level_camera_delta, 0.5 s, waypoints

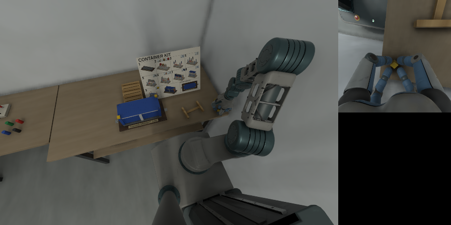R 347 765 429, -1 100 0, 32 1 95, 26, tips 0 -22 157, 22 0 157, 0 22 157, -23 0 157. Base. Head -17 62. Camera 786, 0 88 47, 100 0 0

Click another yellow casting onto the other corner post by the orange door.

R500502500500499499492t500504500i496500500m500496500r504500500 B500500500 E501500
